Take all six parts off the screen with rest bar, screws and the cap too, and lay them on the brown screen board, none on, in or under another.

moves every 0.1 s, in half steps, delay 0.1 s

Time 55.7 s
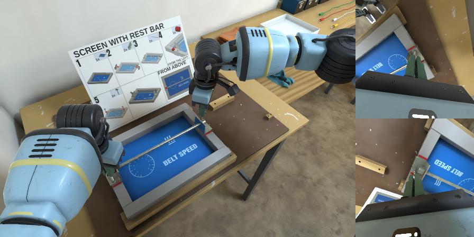C550 R519638371500600500467500405003e595576358 L452638318500600499402500522004e460572243

hold
hold
R502502501
hold
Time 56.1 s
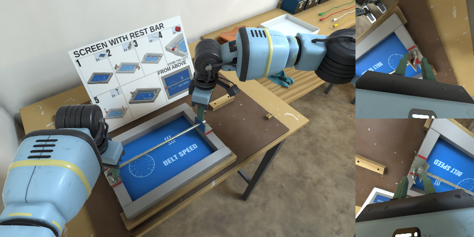C550 R519638370500600500467500405037e595576358 L452638318500600500402500521037e460572242

hold
R500498500501524498500 L501500498500526500500
R500498500501568498500 L499500497500570500500
R500498500500600500500 L498500499500600500500e500498500
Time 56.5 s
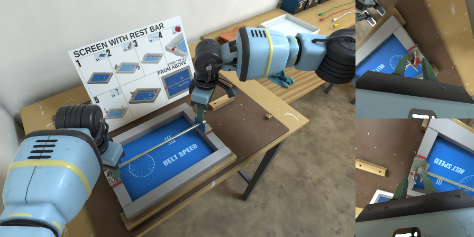C550 R519638370500600500455500411037e595576358 L452638318501600500406501535037e460572242

R500500500500610500500 L500500500500610500500
R502498501500612500500e500488500 L502500501500612500500
R500498500500614500500 L500500500500612500500
R500498500500612500500 L500500500502612501500
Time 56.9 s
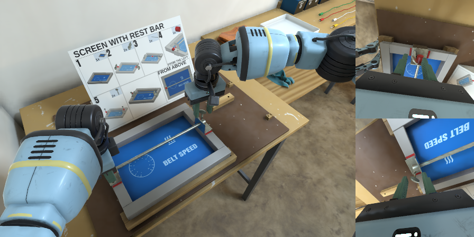C550 R519638371500600500404500472037e595575358 L452638318500600499461501592037e460573242

R500500500500612500500 L500500500502612501500
R500500500502612501500 L500500500500612500500e500498500
R500502500500612500500 L500500500500612500500
R499500502500612500500 L499500502500612500500
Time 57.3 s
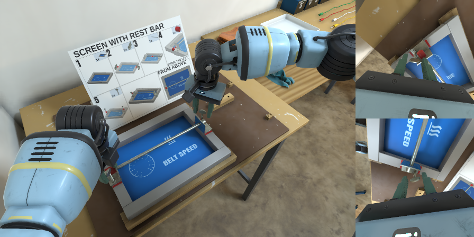C550 R519639370500600500415500552037e595574358 L452638318500600500542500591037e460573242

R499498502500612500500 L500500500500614500500
R499498502500612500500 L500500500500612500500
R500500500500612500500 L500498500500612500500e501498503
R498500499500612500500 L500500500500612500500
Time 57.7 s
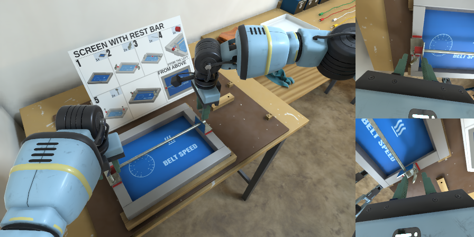C550 R519638371500600500482500598037e594573358 L452638318500600500596500530037e460574242

R498500499500612500500 L500498500500612500500
R500502500500612500500e498488496 L499502497500612500500
R500500500500612500500 L498500499500612500500
R500498500500612500500 L500500500500612500500
